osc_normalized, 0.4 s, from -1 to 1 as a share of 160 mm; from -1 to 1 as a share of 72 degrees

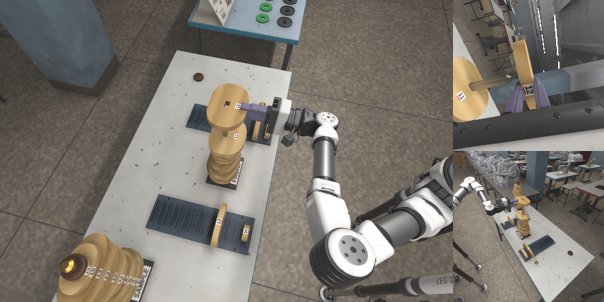R 761 -122 440, 100 0 0, 0 0 100, 21. Base. Camera 697 348 1057, 11 -47 -88, -97 -25 1

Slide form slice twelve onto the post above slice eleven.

[0.023, 0.011, -0.047, 0.000, 0.000, 0.000, 1.00, 0.000, 0.000, 0.000]
